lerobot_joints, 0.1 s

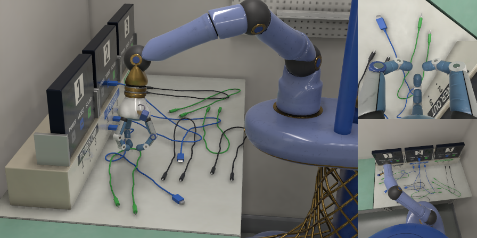R joints -58 52 -44 76 51 62 7, 540 363 922, 4 24 -97, 100 -5 3, 24, tips 0 -20 133, 17 10 133, -17 10 133. Torso joints 523. Base. Camera 262 1689 1645, 10 -90 -42, -99 -11 1
{"j1.pos": -57.9, "j2.pos": 51.9, "j3.pos": -43.6, "j4.pos": 76.2, "j5.pos": 51.3, "j6.pos": 61.8, "j7.pos": 6.7, "grip.pos": 17, "thumb_x.pos": 0.0, "thumb_y.pos": -19.9, "thumb_z.pos": 132.9, "index_x.pos": 17.2, "index_y.pos": 9.8, "index_z.pos": 132.7, "middle_x.pos": -16.8, "middle_y.pos": 10.0, "middle_z.pos": 132.7, "t1.pos": 523.3, "forward.pos": 0.0, "left.pos": 0.0, "turn_left.pos": 0.0}

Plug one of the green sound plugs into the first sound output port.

{"j1.pos": -57.3, "j2.pos": 54.8, "j3.pos": -43.8, "j4.pos": 72.1, "j5.pos": 53.3, "j6.pos": 65.1, "j7.pos": 16.9, "grip.pos": 17, "thumb_x.pos": 0.0, "thumb_y.pos": -20.5, "thumb_z.pos": 133.1, "index_x.pos": 17.5, "index_y.pos": 9.9, "index_z.pos": 132.8, "middle_x.pos": -17.0, "middle_y.pos": 10.2, "middle_z.pos": 132.8, "t1.pos": 523.8, "forward.pos": 0.2, "left.pos": 0.2, "turn_left.pos": 0.0}
